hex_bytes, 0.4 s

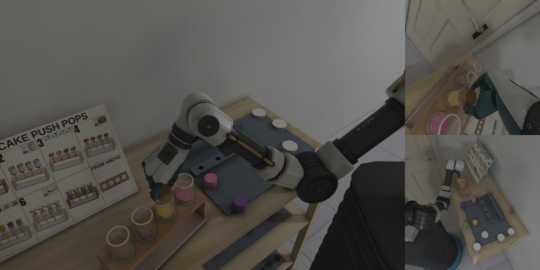R -93 597 494, -17 98 14, -63 0 -78, 24, tips 15 20 125, 15 73 126, 6 45 64, -10 42 57, -22 41 52. Base. Camera 803, 0 65 76, 100 -1 0

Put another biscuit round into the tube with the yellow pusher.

81C8098228097EE7E1E8A800800800800800800800800800800800800800800800800800800
